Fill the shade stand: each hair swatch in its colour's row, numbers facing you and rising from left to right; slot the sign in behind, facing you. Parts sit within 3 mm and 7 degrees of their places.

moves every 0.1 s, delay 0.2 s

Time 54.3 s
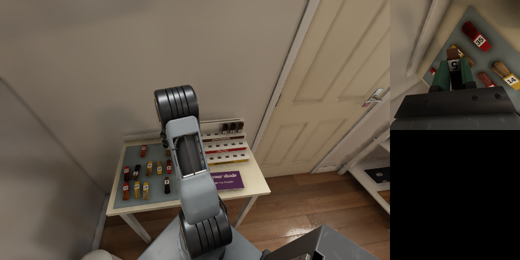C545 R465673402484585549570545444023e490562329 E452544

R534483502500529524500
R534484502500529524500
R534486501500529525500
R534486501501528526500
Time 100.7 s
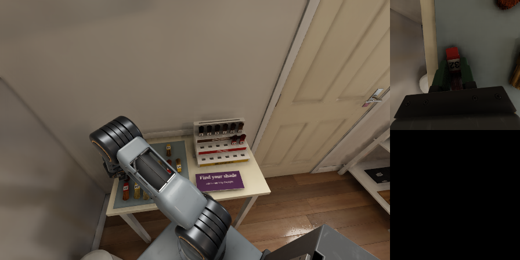C545 R403697365485589542595501531023e449580318 E452544

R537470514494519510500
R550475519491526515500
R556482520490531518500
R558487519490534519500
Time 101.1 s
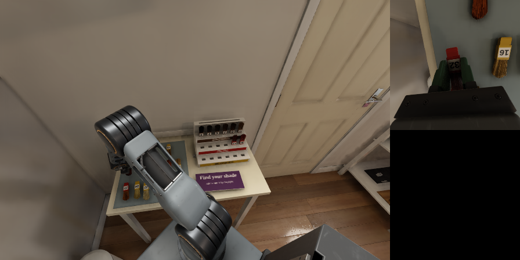C545 R414684370483590540598513511024e462568319 E452544

R556489517491534519500
R551491515493532518500
R546492513494530518500
R545492513494530518500
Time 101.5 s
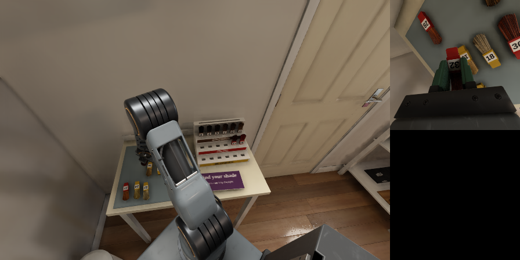C545 R440678378475590537582539459023e478561323 E452544

R546492513494531518500
R546493512495531519500
R546493511496531520500
R546492512497531521500
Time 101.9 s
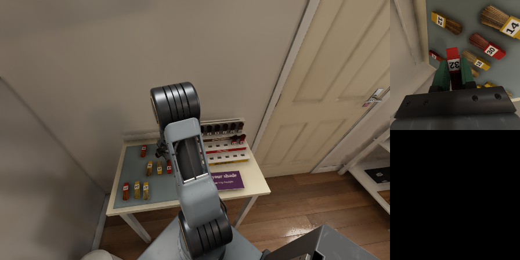C545 R460675384468585541541552425023e490558324 E452544

R546492512498531521500
R547492511499530521500
R549493510499530521500
R551493510500529522500
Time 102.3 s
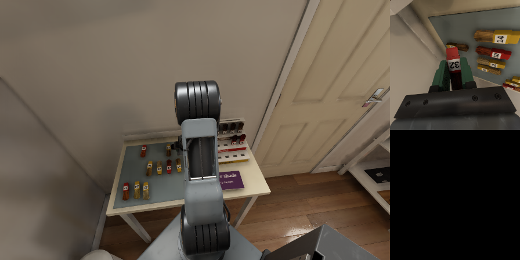C545 R481671389464576554484552416023e502557325 E452544

R552493510501529522500
R554493510502529523500
R557494509504529523500
R559496508505528522500
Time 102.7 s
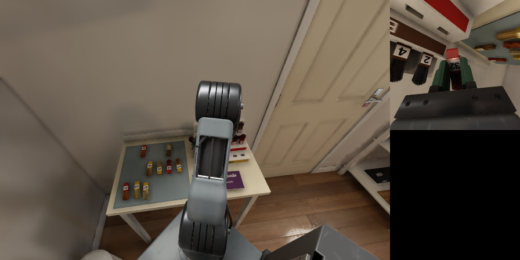C545 R504668393468564570433537435023e515559326 E452544

R558498508506526521500
R552502508506521518500
R543507507506517514500
R529510507504512509500
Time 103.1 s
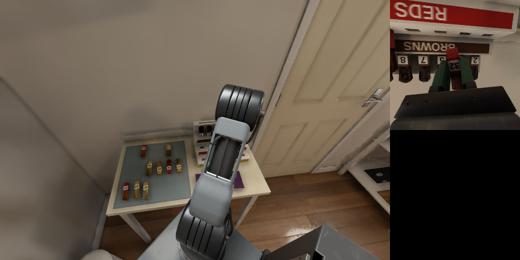C545 R530667397480549585405512471023e528565328 E452544

R515511507502506505500
R506507505501503502500
hold
hold
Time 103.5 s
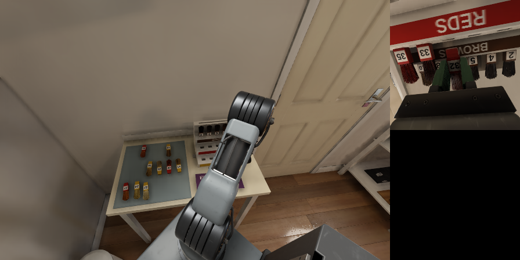C545 R541671400487542590401500486023e533570331 E452544

hold
hold
R500500500502499500500
R501499500504500500500
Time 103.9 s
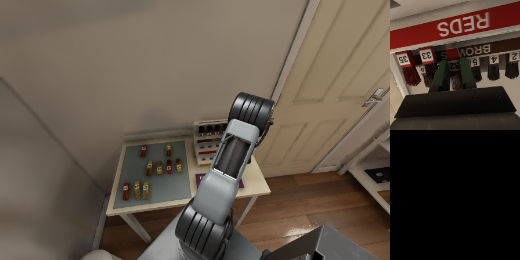C545 R541671400488542590401500486023e533570331 E452544

R501499499505500501500
R500499499505500501500
hold
hold
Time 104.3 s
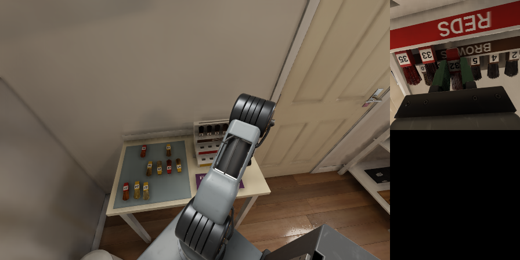C545 R541671400487536593401500486023e535572332 E452544

hold
R500501500
R500503500
R500504501501500500500
R500503501
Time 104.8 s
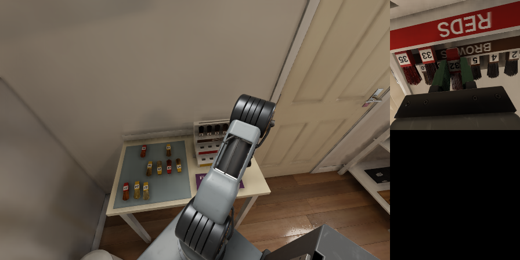C545 R541671400487535593401500486023e535573332 E452544

R500504500
R500505500
R500505500
R500505500
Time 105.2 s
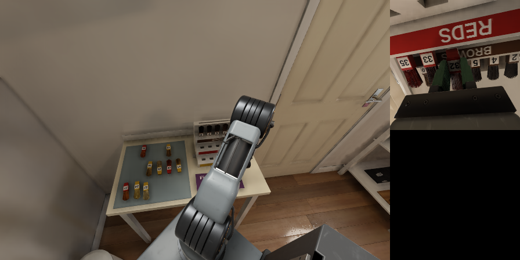C545 R542673400487534593401500486023e536575334 E452544

R500505500
R500505500
R500505500
R500505500
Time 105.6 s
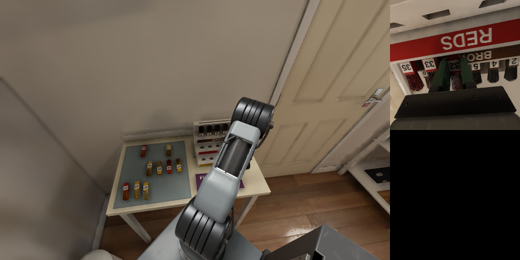C545 R541675400487534593401500486023e537577335 E452544

R500503500500500500515
R500501500500500500509
hold
hold
